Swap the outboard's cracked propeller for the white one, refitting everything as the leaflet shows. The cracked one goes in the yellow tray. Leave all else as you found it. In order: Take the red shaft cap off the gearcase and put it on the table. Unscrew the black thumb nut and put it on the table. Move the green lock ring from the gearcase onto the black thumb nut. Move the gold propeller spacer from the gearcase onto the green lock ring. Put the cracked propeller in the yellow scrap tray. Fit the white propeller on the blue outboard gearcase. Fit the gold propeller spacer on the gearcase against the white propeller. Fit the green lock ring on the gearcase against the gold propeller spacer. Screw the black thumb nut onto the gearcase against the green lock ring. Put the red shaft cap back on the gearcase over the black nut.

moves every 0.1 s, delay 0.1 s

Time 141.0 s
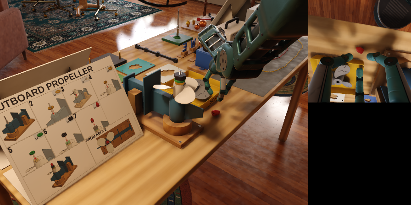C533 R562644485500600499411500454042t500471652i526515652m474515652e554575413

R500522499e500525498
R500519501e500522499
R500513500e500515499
R500505500
hold
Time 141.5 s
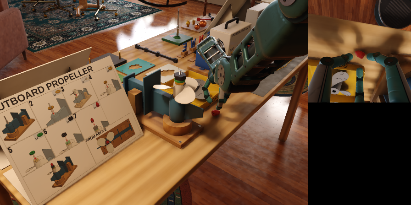C533 R562653485500600499411500454042t500471652i526515652m474515652e554585412

hold
hold
R501504500505502502500
R502508499509504504500
R503513497510504504500
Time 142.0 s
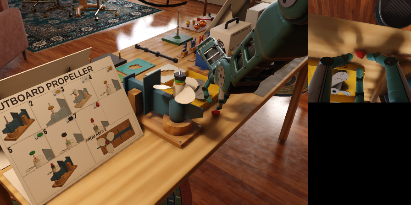C533 R562653486499600502411500454042t500471652i526515652m474515652e554586411

R503515498509504504500
R502517499506503503500
R500516500
R500514500500500500500
R500509501
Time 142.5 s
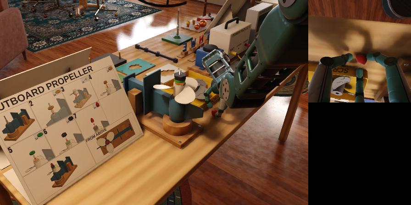C533 R563661485493599515409500460042t500471652i526515652m474515652e556591405

R500504500
hold
Rt500503500i498499500m502499500
Rt500508500i494496500m507496500
Rt500512500i491495500m510494500
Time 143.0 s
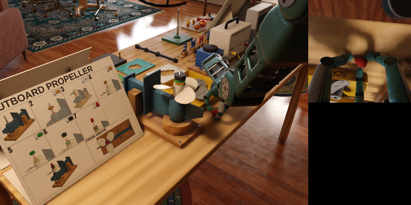C533 R563664485494599515409500459041t500472652i525514652m475515652e556590406

Rt500512500i490494500m511494500
Rt500505500i491495500m507496500
Rt500502499i498499499m503498498
Rt500505497i494497496m508496495
Rt500509495i490494493m512493492
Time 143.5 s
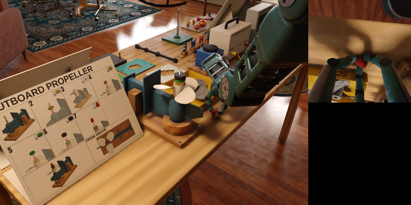C533 R563663485494599515409500459025t500481654i518511654m481511654e556590406

Rm511493494
Rt500507496
hold
hold
hold
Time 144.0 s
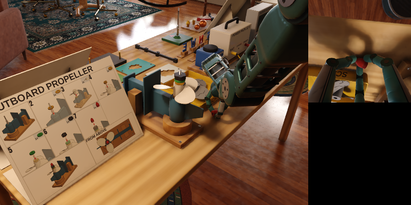C533 R563664485494599514409500459023t500482652i518510652m482510652e556590406

R501496500500496500500
R502491499500491500500
R505486497500486500500
R508485494499483499500
R510490493498482498500
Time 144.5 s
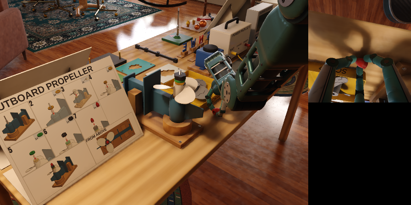C533 R564660485492599514414500449023t500482652i518510652m482510652e557592403

R511496492497481497500
R511500492498482494500
R510500493501484492500
R507501493505487490500
R506500493507488488500
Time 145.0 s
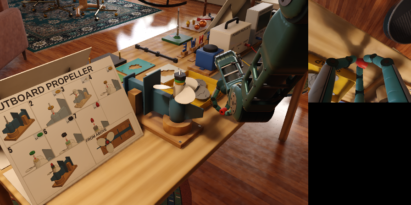C533 R569658481497600509435505424023t500482652i518510652m482510652e560596396

R503500494509488488500
R502500495510488489500
R501502496512487491500
R501502497513487492500
R501502497513487493500
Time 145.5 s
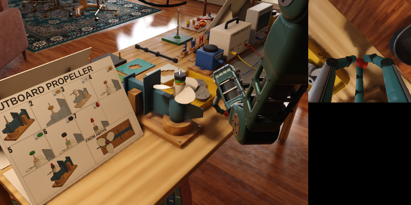C533 R571658478513596527457530415023t500482651i518510652m482510652e559602382

R500501498513489494500
R500501498514493495500
R500501499514497496500
R499502498514499496500
R499502498513500496500
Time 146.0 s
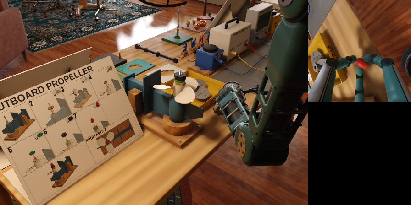C533 R572658478517584551474554420023t500482651i518510652m482510652e560605370

R500502499512500496500
R500502499512501496500
R500503499513501496500
R499505499515500495500
R499506500516499495500
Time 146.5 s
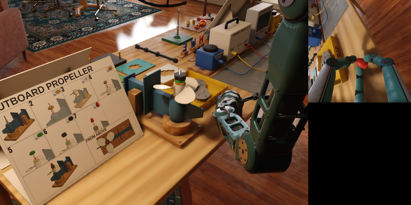C533 R572659477523570568478572434023t500482651i518510652m482510652e560605366

R498506500517499495500
R498503501514499496500
hold
R500500500
Rt500506498i489495495m512495494
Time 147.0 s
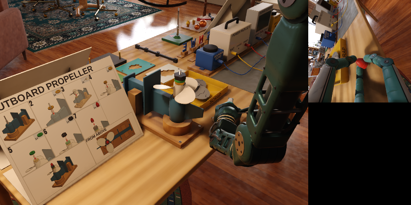C533 R572661478526550583485587453023t500482651i518510652m482510652e559604372

hold
R500501500
R500502501i489495496m511495495
R500503501i489495495m511495494
R500503500i489495495m511495494
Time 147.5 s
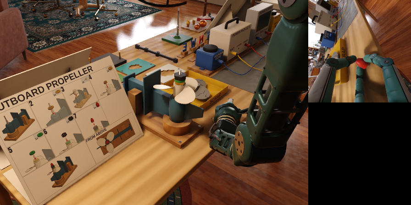C533 R572661478526550583485587453022t500482652i518510652m483510652e559604372

R500503500i489495495m511495495
R500504500i489495495m511495495
R500500500i489495495m511495495
Ri490495495m511495495
Ri489495495m511495495
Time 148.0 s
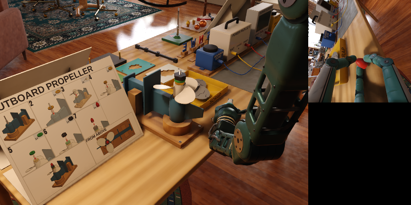C533 R572662478526550583485587453023t500482652i518510652m483510652e559604374

Ri489495495m511495495
Ri490495495m511495495
Ri490495495m511495495
Rt500504498i492497496m509496496
R500499499t500501499i497499499m503499499
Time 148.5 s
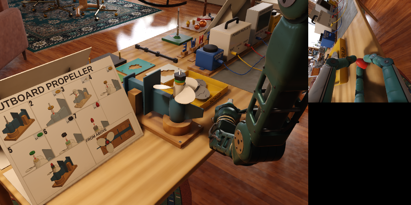C533 R572662478526550583485587453022t500482652i518510651m482510652e559604373

Rt500499500i501500500m499500500
R500498500t500498500i501501500m499501500
R500496501t500498500i502501500m499501500
R499494499t500497500i502501500m498501500
R499492496t500493500i505503500m495503500
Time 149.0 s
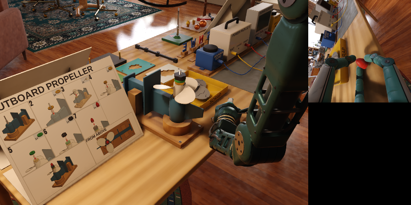C533 R572661478526550583485587452027t500480652i520511652m480511652e559604372

R498488494t500491500i506504500m494504500
R497484492
R497482491
R498483491499500500500t500496501i503501501m497502500
R500489495493501502500t500494501i505503501m495503500
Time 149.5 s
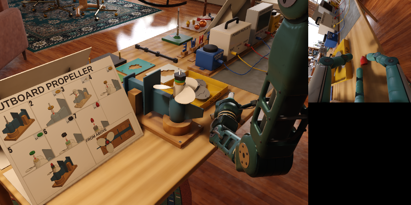C533 R571654474526550582485587452043t500471652i526515652m474515652e560606363

R501496500487501504500
R501499502485500505500
R500499503485499505500
R500499502486500505500
R501499502487500504500
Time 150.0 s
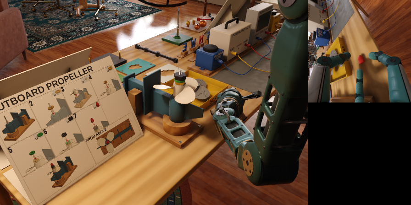C533 R571652473523568570479574436054t500465653i531518653m470518652e560606359

R501500502487500504500
R501500503485500505500
R501500503484500505500
R500501503483499505500
R500501503482499506500
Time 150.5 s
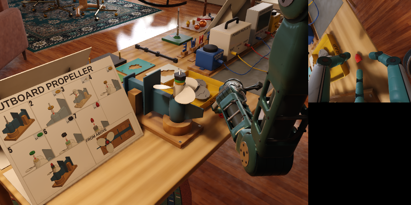C533 R571652474517585551474553420054t500465653i531518653m469518652e560605365

R500500504482500506500
R500500503483500506500
R501501503483500506500
R501501503483500506500
R501500504483500505500
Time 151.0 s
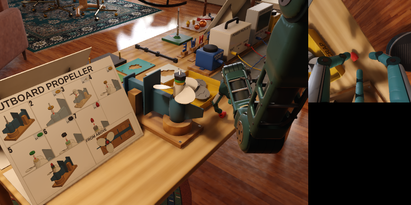C533 R571653475507597522470523407054t500465653i531518653m469518652e561603380

R501500504484500505500
R500500502489500504500
hold
hold
hold
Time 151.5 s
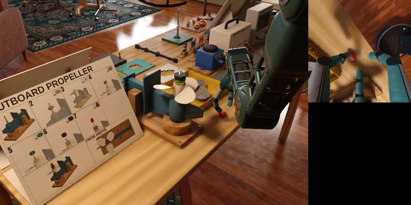C533 R571653476500600500470500405054t500465653i531518653m469518652e562598393

hold
hold
hold
hold
R500501505499506500500t500506500i495497500m504498500
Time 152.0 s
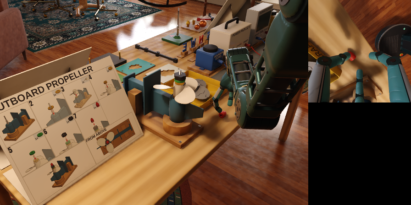C533 R571653476500600500469500405054t500465653i531518653m469518652e562598393

R499503511498512500500
R498504515498515501500m504498500
R498505515498517501500t500502499i498499499
R499505513498518501500t500505498i494496498m506497498
R499506511498517501500t500501500i499499500m501500500
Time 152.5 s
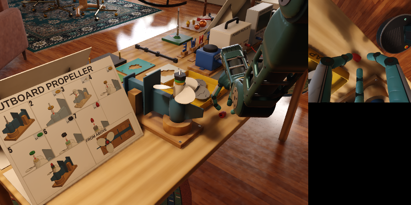C533 R570655481498600497451497413043t500471653i526515653m473515652e561593401

R499509508498514501500t500504499i495497499m504498499
R500511505499510501500t500498501i502501501m499501501
R500513502499505501500
R500514501500502500500
R500513500
